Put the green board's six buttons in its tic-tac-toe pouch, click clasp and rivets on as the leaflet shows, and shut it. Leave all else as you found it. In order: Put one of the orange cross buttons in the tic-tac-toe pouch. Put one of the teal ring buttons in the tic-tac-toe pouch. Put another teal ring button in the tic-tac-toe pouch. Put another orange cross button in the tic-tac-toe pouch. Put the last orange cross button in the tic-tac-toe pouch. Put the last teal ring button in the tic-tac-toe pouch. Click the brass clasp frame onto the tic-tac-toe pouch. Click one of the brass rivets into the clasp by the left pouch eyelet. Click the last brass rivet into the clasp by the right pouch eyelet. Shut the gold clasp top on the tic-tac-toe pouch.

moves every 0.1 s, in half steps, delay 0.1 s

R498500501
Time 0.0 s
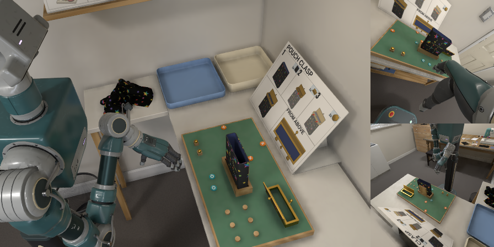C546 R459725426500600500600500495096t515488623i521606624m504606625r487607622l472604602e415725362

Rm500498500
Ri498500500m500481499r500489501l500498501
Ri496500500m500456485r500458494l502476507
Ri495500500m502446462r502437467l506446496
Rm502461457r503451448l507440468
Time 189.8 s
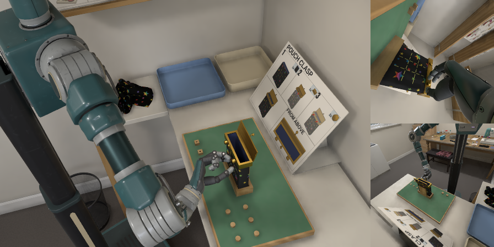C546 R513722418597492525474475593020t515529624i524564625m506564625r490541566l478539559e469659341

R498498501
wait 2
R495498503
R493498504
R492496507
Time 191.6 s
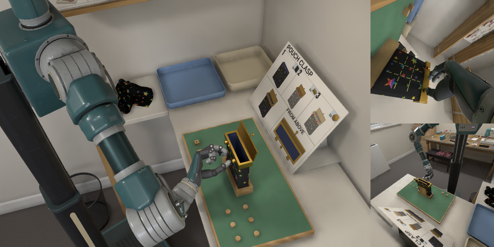C546 R511720423597492525474475593020t515529624i524564625m506564625r490541566l478539559e468660341

R502498503
hold
R501500502
R503498501
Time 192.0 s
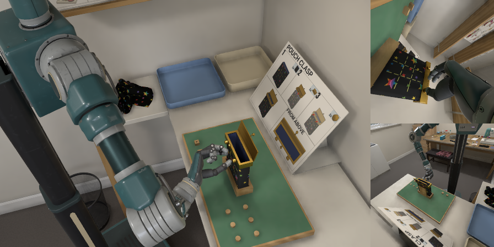C546 R512720423597492525474475593020t515529624i524564625m506564625r490541566l478539559e469660341

R504498503
R504498503
R505500504
hold
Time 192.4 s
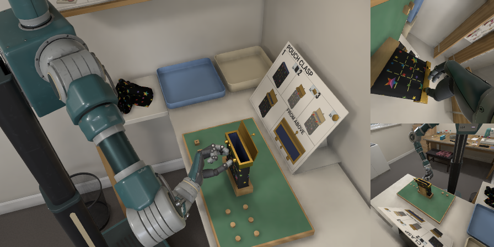C546 R512720423597492525474475593020t515529624i524564625m506564625r490541566l478539559e469660341

R505498504t500501500
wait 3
R506500503
hold
R506498503
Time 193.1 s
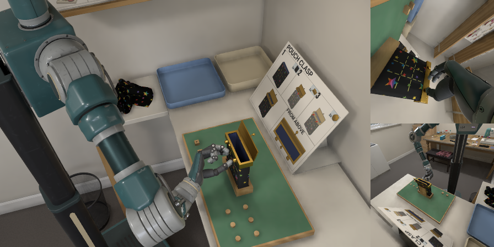C546 R512720423597492525474475593020t514529624i524564625m506564625r490541566l478539559e469660342

R507498505t501501500
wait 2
R505498504
R502498503t502502500
R499498503
R494498501
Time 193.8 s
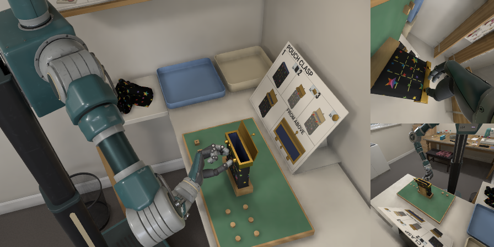C546 R512720423597492524474475593020t515529624i524564625m506564625r490541566l478539559e469661342

R491500500
R488500500
R490500499t499500500
R492500498501500502500t499499500
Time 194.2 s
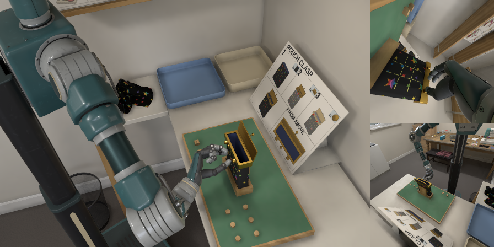C546 R511720423597492525474475593018t516531624i524564625m506564625r490541566l478539559e468660341

R496500493
R500502491500502504500
R504502486498502505500
R506502485498502508500
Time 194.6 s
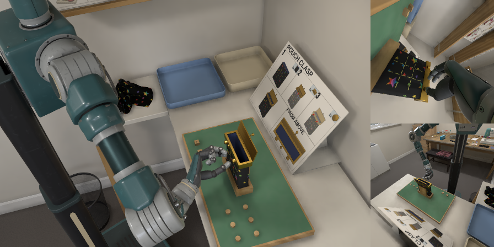C546 R511721421597494524475474593019t515530624i524564625m506564625r490541566l478539559e468660341

R507500487498502508500
R508498491
R510498497499500503500
R510500501
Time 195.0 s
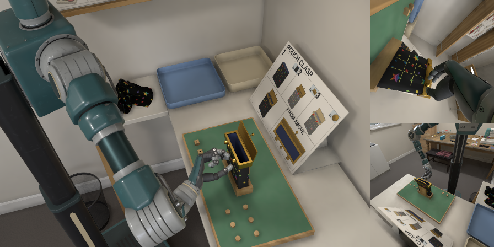C546 R513721419597499523477474594019t515530624i524564625m506564625r490541566l478539559e469657339

R509500504
R509500504
R506500503
R504500503
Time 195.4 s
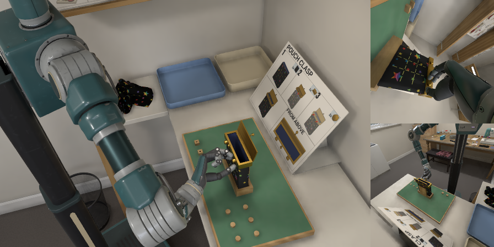C546 R515721419597499523477474594019t515530624i524564625m506564625r490541566l478539559e469657340

hold
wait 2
Rt500505500i500496500m500495500
R498500501
Rt500505500i500495500m500495500
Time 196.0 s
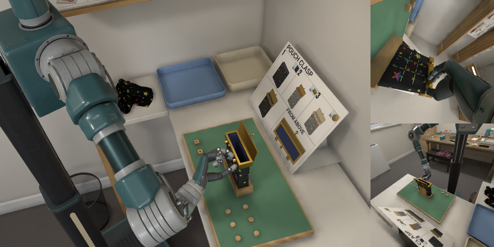C546 R515721419597499523477474594018t515530624i524563625m506563625r490541566l478539559e470657340

Rt500505500i500495500m500495500
Rt500505500i500495500m500495500
Rt500505500i500495500m500499500
Rt500500499m500500499
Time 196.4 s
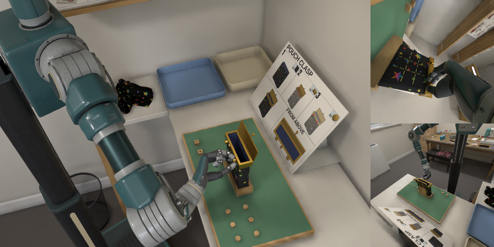C546 R515721419597499523477474594006t515536625i524557626m506558626r490541566l478539559e470657340

Rt500506498i499498499m500496498r500500499
Rt501509497i499498499m500494498r500500497l501500497
hold
Rr500500497
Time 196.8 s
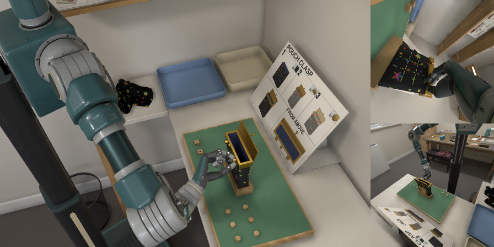C546 R515721419597499523477474594004t515537625i524556626m506557626r490540565l478539559e470657340

Ri499497499r500500497l501501498
Rl501501498
Rr500500497l500501498
hold
Rr500501498l500501498
hold
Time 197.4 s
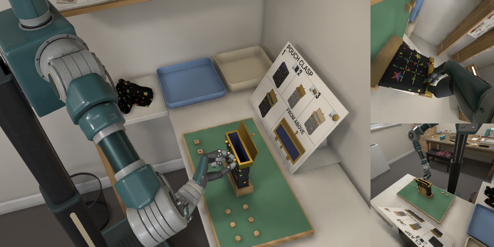C546 R515721419597499523477474594004t515537625i524556626m506557626r490541559l478541554e470657340

hold
R496498500501500497500t500507498r500501498l500500499
R493500499
R493500499500500496500
R493500499500500496500
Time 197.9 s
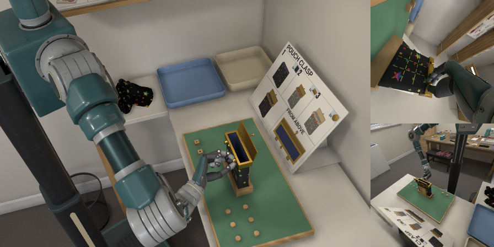C546 R515722419597498523477474594004t515537625i524556626m506557626r490542557l478541552e469658340

R493500499502500495500
R491500500
R493500499501500497500
R494500501501500497500
